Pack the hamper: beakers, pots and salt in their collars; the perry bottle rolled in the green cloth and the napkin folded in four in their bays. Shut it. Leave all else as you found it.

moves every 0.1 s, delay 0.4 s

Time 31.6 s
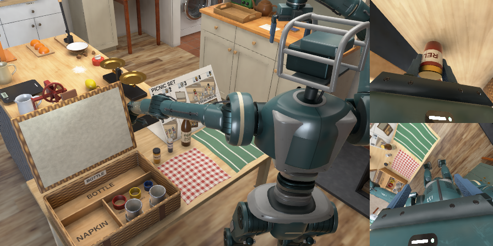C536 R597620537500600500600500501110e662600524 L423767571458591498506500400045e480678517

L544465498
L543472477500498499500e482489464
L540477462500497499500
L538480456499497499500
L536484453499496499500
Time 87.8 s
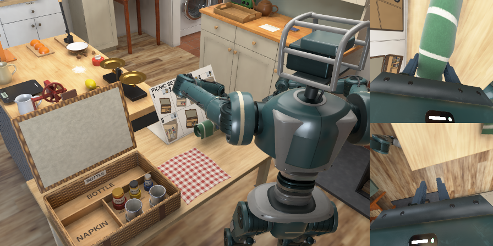C536 R618747587500600500439500579026e682675551 L542758594500600500563500422056e501668541

L456475462501500501490e468494445
L457477462501500501490e473498442
L456478462500500501490
L455483460500500501500
L454488460501500501500
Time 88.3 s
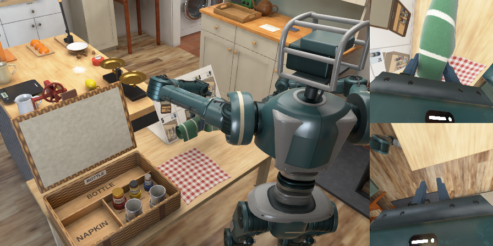C536 R618747587500600500439500579026e682675551 L518744573498600503563504422055e478659517

L454493459501499502500
L454497459
L453499459501500501500
L453499458501500501500
L453499458e515514453
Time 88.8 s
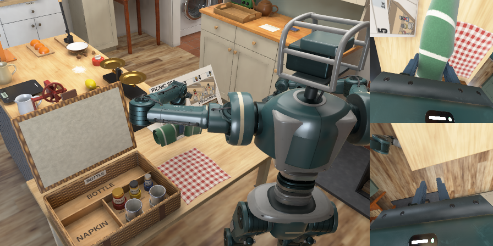C536 R618747587500600500439500579026e682675551 L494734552497600505563506422055e467663481

L454499459501500502500e517512458
L454499460e516508466
L454498459e515505471
L454498459501500501500e514504476
L454499459501500502500e512503481
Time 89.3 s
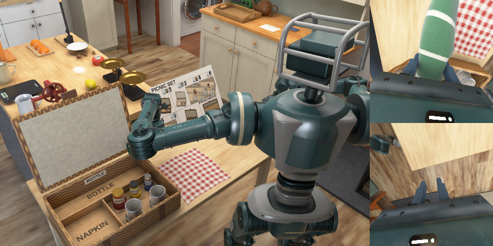C536 R618747587500600500439500579026e682675551 L467733529495600507563509423055e471671450

L454499459501500502500e510502485
L457501462501500502500e506501491
L470518474e502503498
L483535488e499507504
L492538499500499501500e498510507
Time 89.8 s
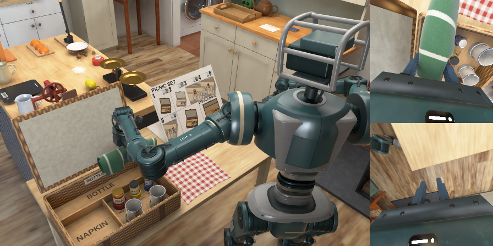C536 R618747587500600500439500579026e682675551 L441733506493599509563512423055e480675435

L497531503
L500516503
L500504501
hold
hold
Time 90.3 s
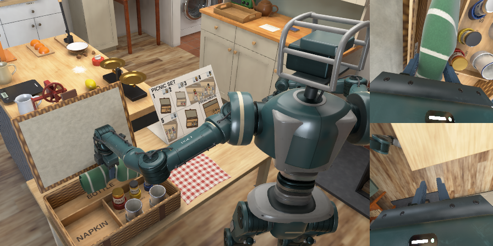C536 R618747587500600500439500579026e682675551 L427748495491599511563514424055e480679435

hold
hold
hold
hold
hold
